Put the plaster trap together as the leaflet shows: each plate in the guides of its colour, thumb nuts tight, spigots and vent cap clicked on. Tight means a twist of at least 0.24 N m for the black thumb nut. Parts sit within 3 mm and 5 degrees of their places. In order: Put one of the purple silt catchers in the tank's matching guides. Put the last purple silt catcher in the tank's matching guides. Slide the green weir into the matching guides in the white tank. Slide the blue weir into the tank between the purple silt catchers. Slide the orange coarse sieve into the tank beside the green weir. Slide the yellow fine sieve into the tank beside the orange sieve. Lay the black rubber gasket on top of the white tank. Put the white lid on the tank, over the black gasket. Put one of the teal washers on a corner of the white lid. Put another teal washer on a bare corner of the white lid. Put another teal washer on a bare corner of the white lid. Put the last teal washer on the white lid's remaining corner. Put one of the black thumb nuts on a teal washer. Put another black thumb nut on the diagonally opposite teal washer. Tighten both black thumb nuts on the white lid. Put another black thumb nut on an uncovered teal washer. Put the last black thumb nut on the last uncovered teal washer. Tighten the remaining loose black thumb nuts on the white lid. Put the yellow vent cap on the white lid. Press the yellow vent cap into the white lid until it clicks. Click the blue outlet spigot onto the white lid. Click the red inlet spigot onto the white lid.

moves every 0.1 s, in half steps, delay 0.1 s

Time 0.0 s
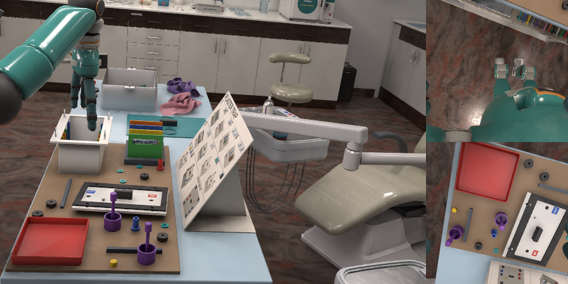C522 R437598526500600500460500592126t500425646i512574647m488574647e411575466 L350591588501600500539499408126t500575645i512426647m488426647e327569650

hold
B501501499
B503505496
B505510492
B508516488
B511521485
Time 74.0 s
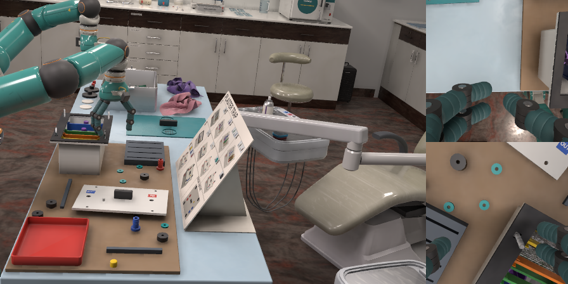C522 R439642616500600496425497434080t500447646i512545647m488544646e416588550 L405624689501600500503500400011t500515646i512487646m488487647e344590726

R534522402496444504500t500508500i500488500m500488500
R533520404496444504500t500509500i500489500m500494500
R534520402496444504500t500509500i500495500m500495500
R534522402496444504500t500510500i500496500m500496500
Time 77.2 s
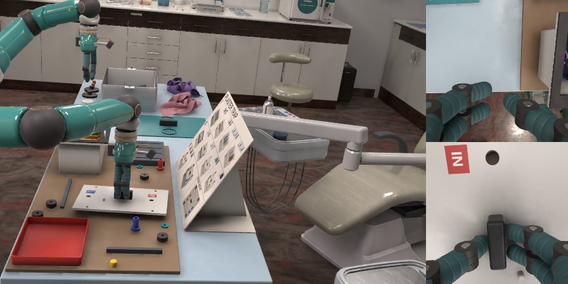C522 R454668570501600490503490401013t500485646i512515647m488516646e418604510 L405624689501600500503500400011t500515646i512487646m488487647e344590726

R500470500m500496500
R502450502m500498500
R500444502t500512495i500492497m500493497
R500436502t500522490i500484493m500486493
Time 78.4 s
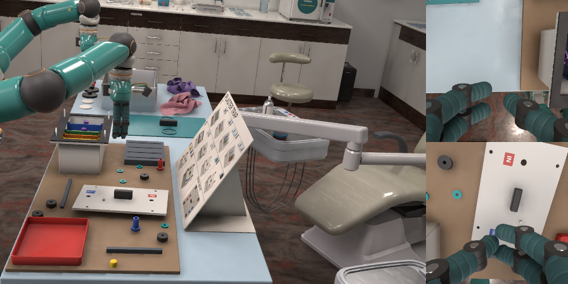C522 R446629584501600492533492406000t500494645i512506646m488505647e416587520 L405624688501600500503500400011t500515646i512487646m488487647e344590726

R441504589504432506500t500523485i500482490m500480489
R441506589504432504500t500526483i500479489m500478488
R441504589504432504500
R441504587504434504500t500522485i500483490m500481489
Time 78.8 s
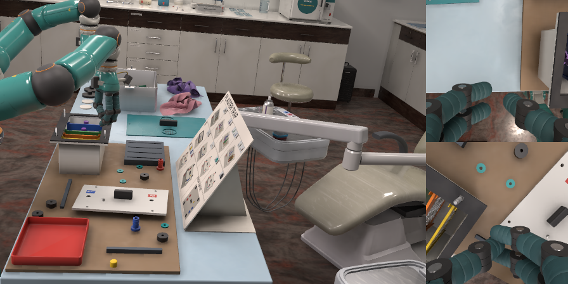C522 R434630604501600495575496434000t500499642i512502644m488500644e417587533 L405624688501600500503500400011t500515646i512487646m488487647e344590726

R439504587504432504500
R441504587506432502500
R443504587506434502500
R447504579504440502500
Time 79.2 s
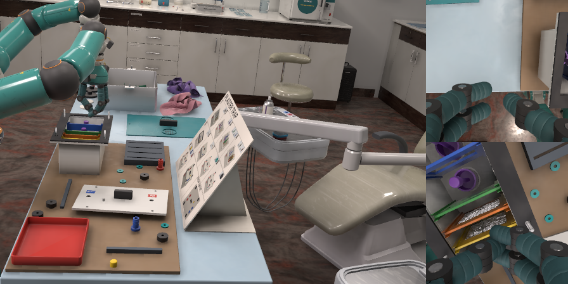C522 R419631625500600498599499485000t500500642i512501644m488500644e416589553 L405624688501600500503500400011t500515646i512487646m488487647e344590726

R456504564504452500500
R472502540504468500500
R487500517
R498500504
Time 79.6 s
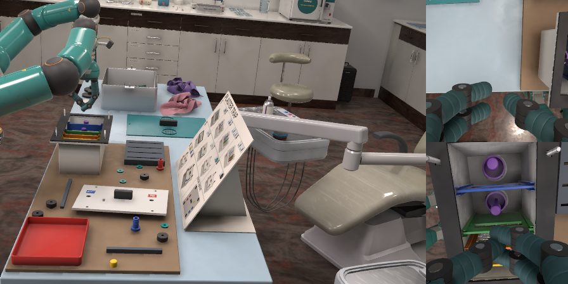C522 R412631635500600500599500511000t500500642i512501644m488500644e414590562 L405624689501600500503500400011t500515646i512487646m488487647e344590726

R502500500500500500500
hold
hold
R507490488500510500500
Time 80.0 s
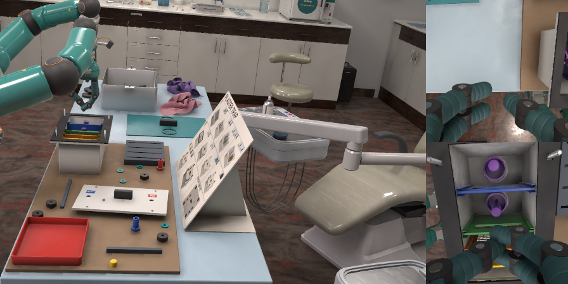C522 R413631635500600500599500511000t500500642i512501644m488500644e414590562 L405624688501600500503500400011t500515646i512487646m488487647e344590726

R518484471498520500500t500521486i500483491
R537498446498540500500t500514491i500489494m500488493 L502500498
R552522423496558500500t500501499i500500499m500500499e520500427
R561534409496568498500t500486503i500512502m500513502
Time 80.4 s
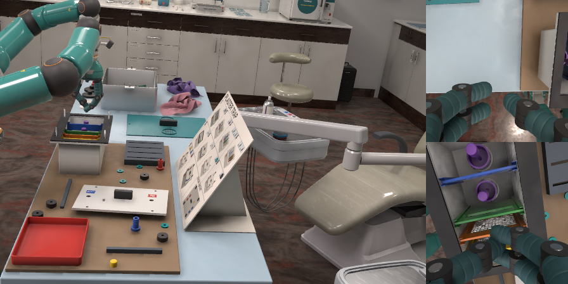C522 R418631627500600499599500489000t500499642i512502644m488500645e415589556 L405624688501600500503500400011t500515646i512487646m488487647e344590726

R561534405496570498500t500490503i500508502m500509502
R561536405496572498500t500484503i500514502m500515502
R561534405496570498500t500494501i500505501m500506501
R563536405494572496500t500489500i500511500m500512500
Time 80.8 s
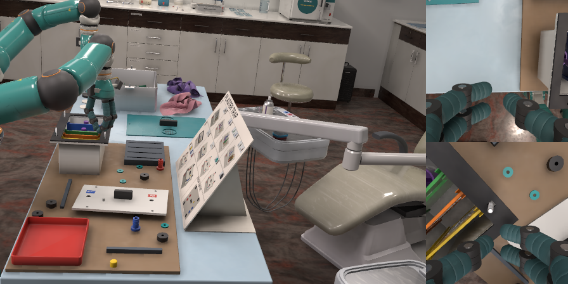C522 R433639603500600496576497435012t500484646i512514646m488514647e419592533 L405624688501600500503500400011t500515646i512487646m488487647e344590726

R563536405494572496500t500497500i500503500m500504500
R563534405496570496500t500489500i500511500m500511500
R561534405496570494500t500490500i500511500m500510500
R559540411496566494500m500509500
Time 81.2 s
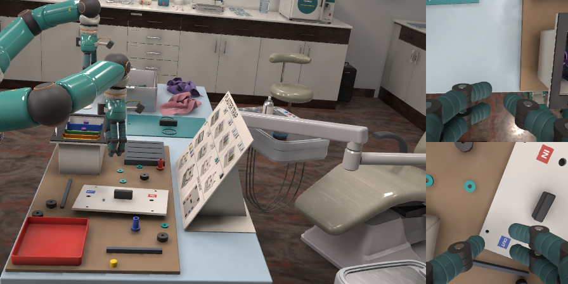C522 R445646585501600493538493408027t500477646i512521646m488522647e419594522 L405624688501600500503500400011t500515646i512487646m488487647e344590726

R550544423496558494500t500495500e492512456
R533550450496536496500
R513548475498516498500
R504530492
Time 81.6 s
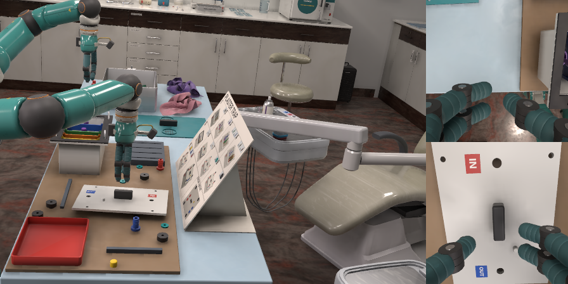C522 R454657571501600490503490401041t500470645i512529646m488529647e418599511 L405624688501600500503500400011t500515646i512487646m488487647e345590726

hold
R500500502
hold
R498502500
R498516500
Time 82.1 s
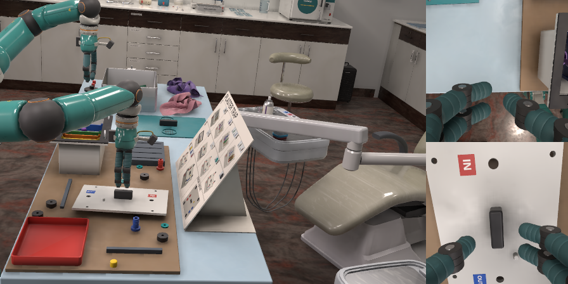C522 R454659571501600490503490401041t500470645i512529646m488529647e418600511 L405624688501600500503500400011t500515646i512487646m488487647e345590726

R500532498
R500536498
R498530496
R498526498
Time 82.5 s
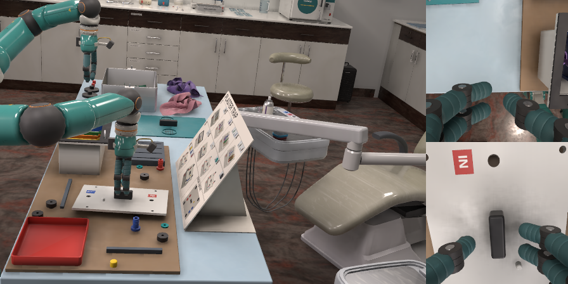C522 R454665570501600490503490401041t500470645i512529646m488529647e418603510 L405624688501600500503500400011t500515646i512487646m488487647e345590726

R500522498
R500514498
hold
R500500500
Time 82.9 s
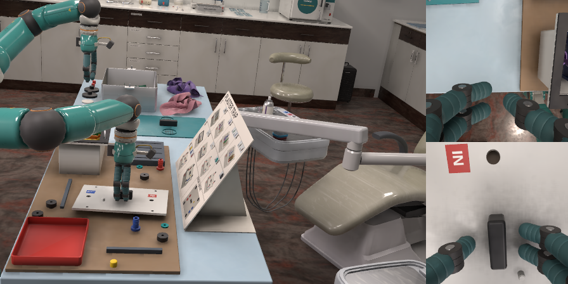C522 R454668570501600490503490401041t500470645i512529646m488529647e418605510 L405624688501600500503500400011t500515646i512487646m488487647e345590726

Rt500504500i500496500m500495500
Rt500505500
Rt500505500i500496500m500494500
Rt500505500i500496500m500494500
Rt500505500i500496500m500494500
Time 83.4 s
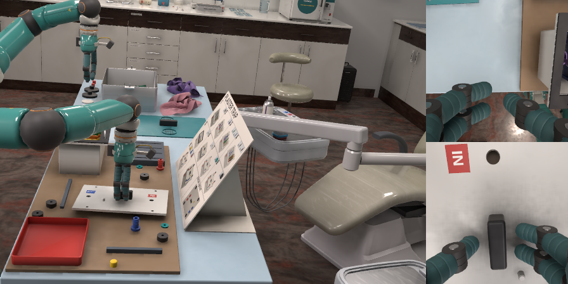C522 R454668570501600490503490401033t500474645i512526646m488524647e418605510 L405624688501600500503500400011t500515646i512487646m488487647e345590726

Rt500505500i500496500m500494500
Rt500505500i500496500m500494500
Rt500505500i500496500m500494500
Rt500505500i500496500m500494500
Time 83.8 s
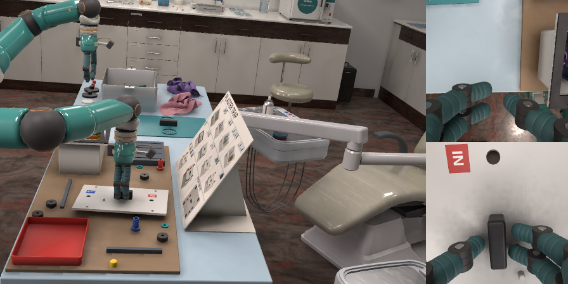C522 R454668570501600490503490401020t500481645i512521646m488517647e418605510 L405624688501600500503500400011t500515646i512487646m488487647e345590726

Rt500505500i500496500m500497499
Rt500505500i500496500m500500499
Rt500499500i500496500
R500498500t500499500i500496501
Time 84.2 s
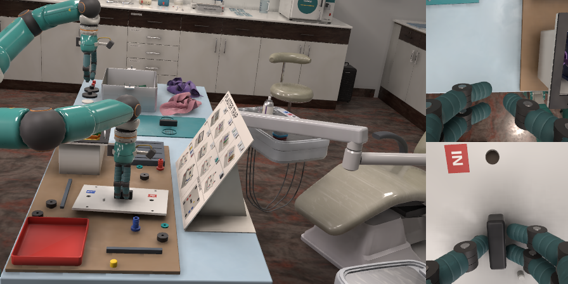C522 R454668570501600490503490401014t500485646i512516646m488516647e418605510 L405624688501600500503500400011t500515646i512487646m488487647e345590726

R500480500t500502499i500501500
R500462500t500513495i500493497m500491497
R502454500t500524488i500484492m500483493
R502458498t500527485i500480491m500479491
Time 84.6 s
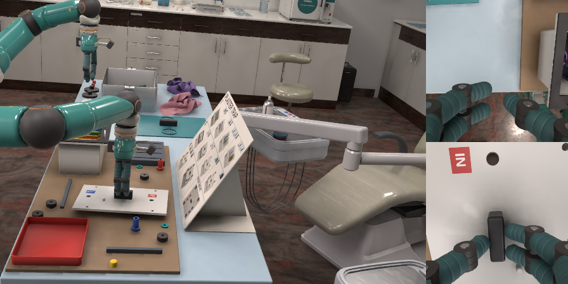C522 R454664570501600490503490401011t500486645i512515646m488514646e418603510 L405624688501600500503500400011t500515646i512487646m488487647e345590726

R500472500t500519489i500484493m500484493
Rt500491507i500505504m500505504
Rt500492507i500504504m500503504
Rt500494505i500502503m500502503
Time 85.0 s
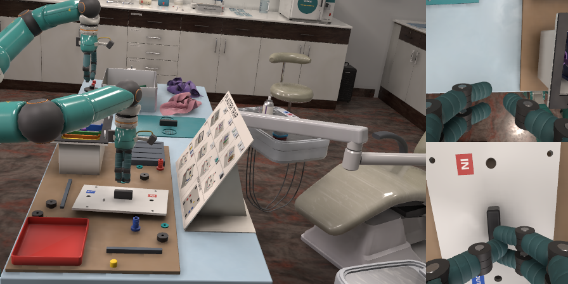C522 R454658570501600490503490400000t500498641i512507644m488506645e418600510 L405624688501600500503500400011t500515646i512487646m488487647e345590726

Rt500489502i500506501m500507501
Rt500482501i500514501m500515501
Rt500478500i500519500m500520500
Rt500484500m500515500
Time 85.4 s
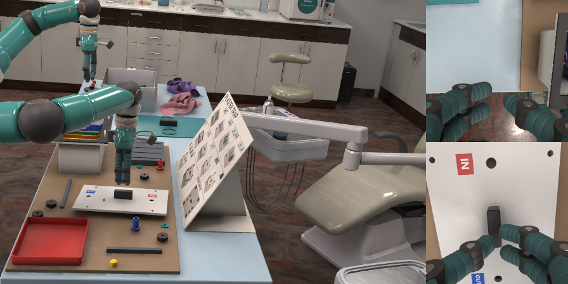C522 R454658570501600490503490401009t500487645i512513646m488513647e418600510 L405624688501600500503500400011t500515646i512487646m488487647e345590726

Ri500509500
hold
R500502500
R500518500
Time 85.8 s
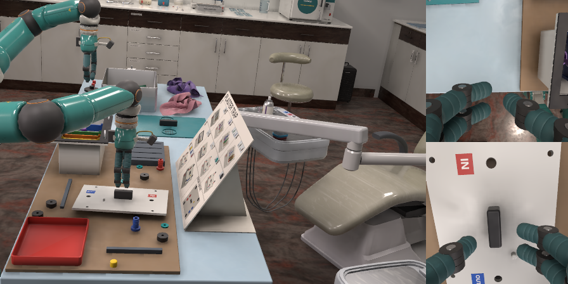C522 R454658570501600490503490401039t500471645i512527646m488527647e418600510 L405624688501600500503500400011t500515646i512487646m488487647e345590726

R500532500
R500536500
R500530500
R500526500
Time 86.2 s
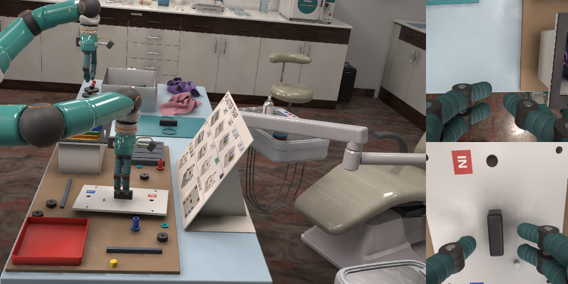C522 R454664570501600490503490401039t500471645i512528646m488528647e418604510 L405624688501600500503500400011t500515646i512487646m488487647e345590726

R500522500e500502500
R500514500
hold
hold
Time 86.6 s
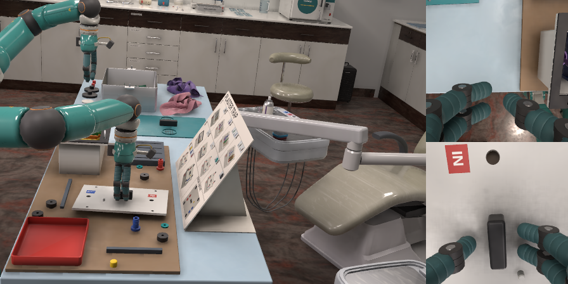C522 R454668570501600490503490401039t500471645i512528646m488528647e418604510 L405624688501600500503500400011t500515646i512487646m488487647e344590726

Rt500504500i500496500m500496500
Ri500495500m500495500
Rt500504500m500495500
Rt500504500i500495500m500495500
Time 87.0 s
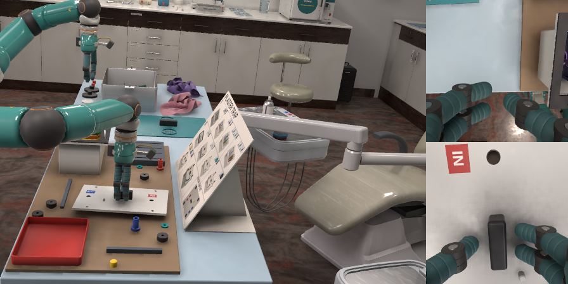C522 R454668570501600490503490401033t500474645i512524646m488524647e418604510 L405624688501600500503500400011t500515646i512487646m488487647e345590726

Rt500504500i500495500m500495500
Rt500504500m500495500
Rt500504500i500495500m500495500
Rt500504500i500495500m500495500
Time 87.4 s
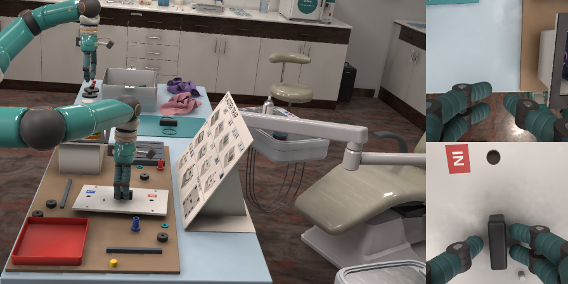C522 R454668570501600490503490401022t500479645i512519646m488518647e418604510 L405624688501600500503500400011t500515646i512487646m488487647e345590726

Rt500504500m500495500
Rt500504500i500495500m500495500
Rt500504500i500495500m500500499
Rt500504500i500495500m500501500
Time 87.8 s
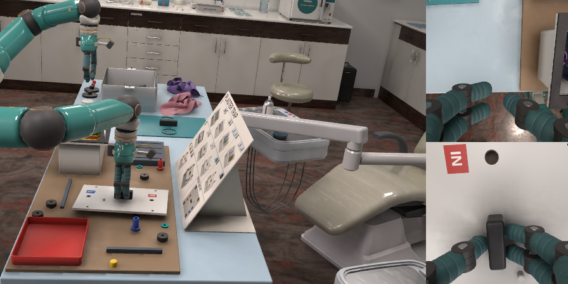C522 R454668570501600490503490401014t500484645i512514647m488515647e418604510 L405624688501600500503500400011t500515646i512487646m488487647e345590726

Rt500505498i500496498m500495498
Rt500515493i500488494m500485495
R500500500t500525486i500479489m500478490
Rt500527484i500477489m500477489
Rt500527485
Rm500478490
hold
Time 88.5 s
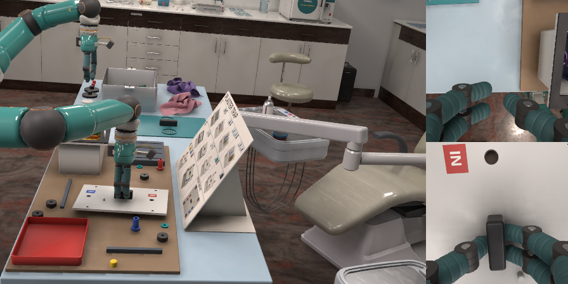C522 R454668570501600490503490401009t500486644i512513646m488513646e418604510 L405624688501600500503500400011t500515646i512487646m488487647e345590726

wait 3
R500498500
hold
hold
R500494500
R500490500
R500488500
R500488500
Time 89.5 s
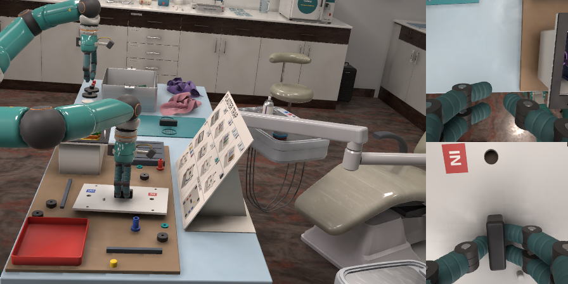C522 R454668570501600490503490401009t500486644i512513646m488513646e418604510 L405624688501600500503500400011t500515646i512487646m488487647e345590726

R500486500
R500482500
R500480500
R500482500
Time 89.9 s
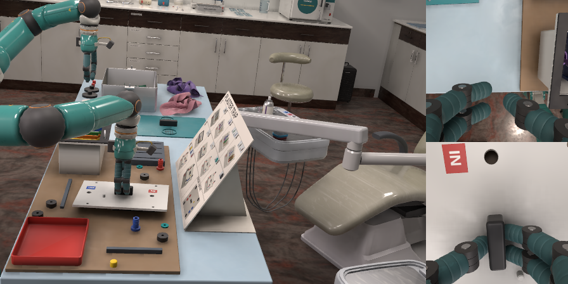C522 R454664570501600490503490401009t500486644i512513646m488513646e418602510 L405624688501600500503500400011t500515646i512487646m488487647e345590726

R500488500
hold
hold
hold
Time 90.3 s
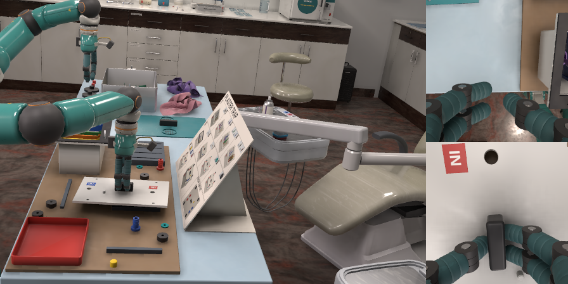C522 R454663570501600490503490401009t500486644i512513646m488513646e418601510 L405624688501600500503500400011t500515646i512487646m488487647e345590726

hold
hold
R498500500
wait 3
R500480500
R500460502
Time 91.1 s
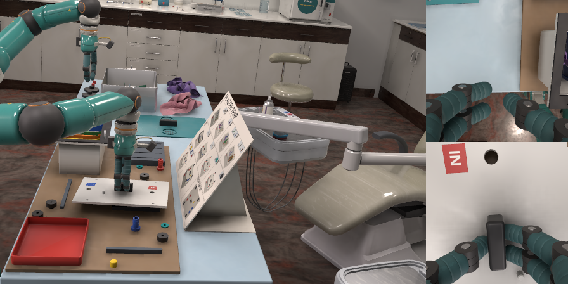C522 R454663570501600490503490401009t500486644i512513646m488513646e418601510 L405624688501600500503500400011t500515646i512487646m488487647e345590726

R500442504
R500432506
R497416510500498500500
R493410516500494500500
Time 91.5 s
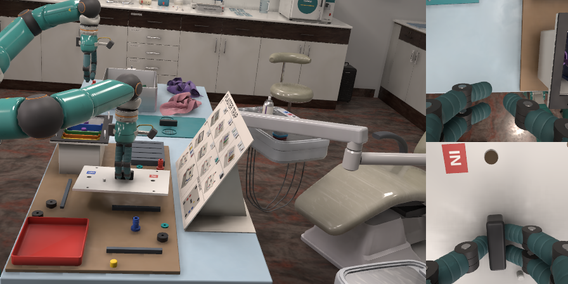C522 R454650571501600490503490401009t500486644i512513646m488513646e417595512 L405624688501600500503500400011t500515646i512487646m488487647e345590726

R482414535500480502500
R469430552500464504500
R456454570502450504500
R448476577504444504500e503484546
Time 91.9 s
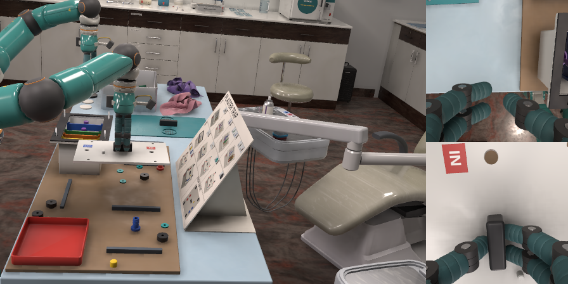C522 R450634577501600491518491402009t500486644i512513646m488513646e416590517 L405624688501600500503500400011t500515646i512487646m488487647e345590726

R445490581504440504500e505490552
R445490583504438504500e505496556
R443494583504436506500e505500560
R445492581504438504500m500477489
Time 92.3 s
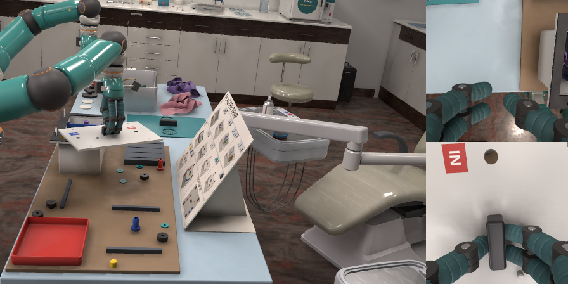C522 R437631597501600494563495423009t500486644i512513646m488513646e418588532 L405624688500600500503500400011t500515646i512487646m488487647e345590726

R445488583504438502500
R445492581504438504500 L498502500
R445492581504438504500
R445492581504438502500
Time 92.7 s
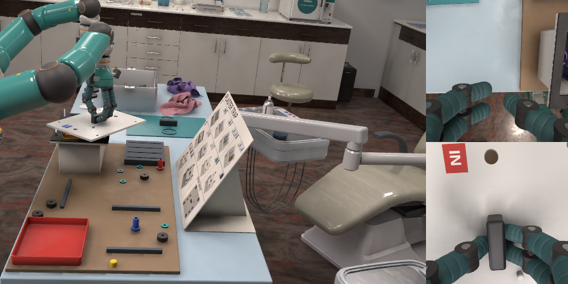C522 R427629613501600496589498454009t500486644i512513646m488513646e417587543 L405624688501600500503500400011t500515646i512487646m488487647e344590726

R445492581504440500500
R448494577504442500500
R461508558504456500500
R478522533502474500500
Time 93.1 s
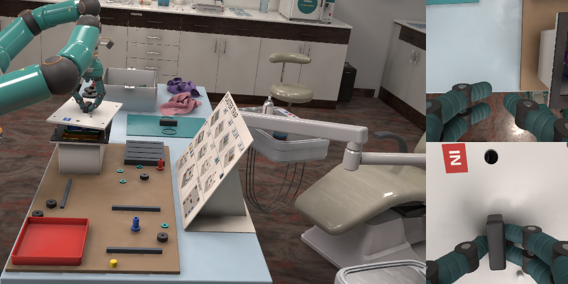C522 R414628632500600499600500503009t500486644i512513646m488513646e414588561 L405624688501600500503500400011t500515646i512487646m488487647e344590726

R491518514502488502500
hold
hold
hold
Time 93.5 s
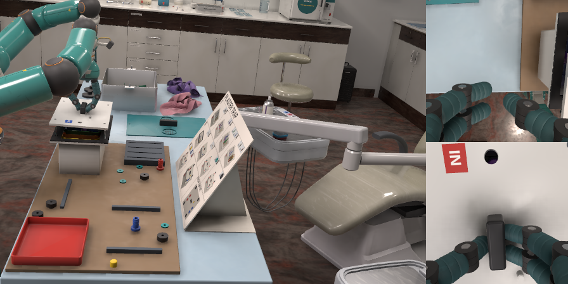C522 R413632635500600500599500511009t500486644i512513646m488513646e414590562 L405624688501600500503500400011t500515646i512487646m488487647e344590726

R500508498500502496500
R502518496500502494500
R502518496498500494500
R502514496
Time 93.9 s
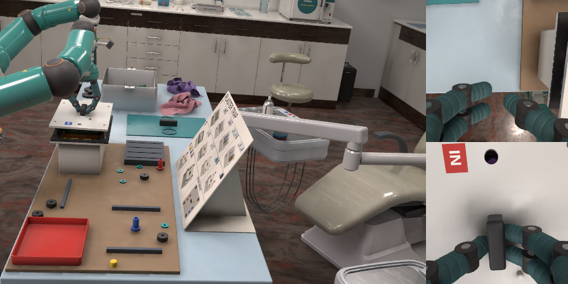C522 R413634635502600500599498510009t500486644i512513646m488513646e414591561 L405624688501600500503500400011t500515646i512487646m488487647e344590726

R500512498
R500510500
hold
R498500500
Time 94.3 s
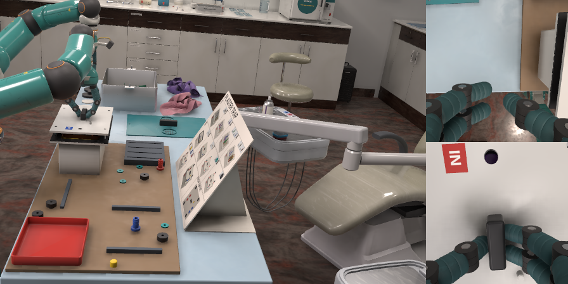C522 R413637634504600499599496511009t500486644i512513646m488513646e415592561 L405624688501600500503500400011t500515646i512487646m488487647e344590726

hold
hold
R500508500
R500518500
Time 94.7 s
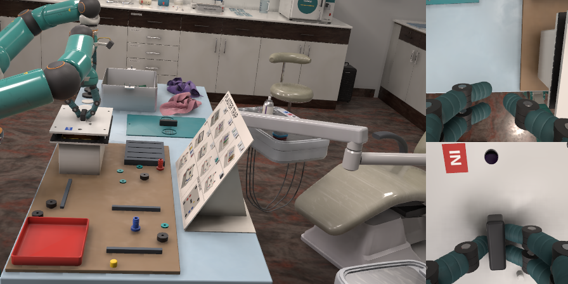C522 R413637634504600499599497511009t500486644i512513646m488513646e415592561 L405624688501600500503500400011t500515646i512487646m488487647e344590726

R500524500
R500522500
hold
R500502500
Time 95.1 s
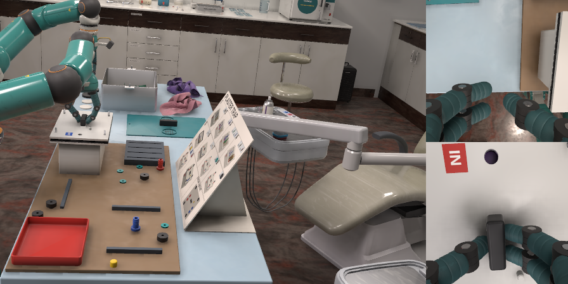C522 R413642634504600499599497511009t500486644i512513646m488513646e416595561 L405624688501600500503500400011t500515646i512487646m488487647e344590726

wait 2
R500500500t500514494i500488495m500488495
Rt500501500i500499500m500499500
Rt500499500i500501500m500501500
Rt500497500i500503500m500503500
Rt500497500i500503500m500503500
Rt500492500i500509500m500509500
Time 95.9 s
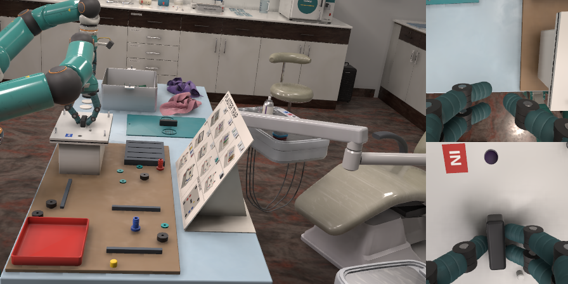C522 R413642634504600499599497511015t500483645i512515646m488515646e416595561 L405624688501600500503500400011t500515646i512487646m488487647e344590726

Rt500492500
Rt500495500
Rt500498500
hold
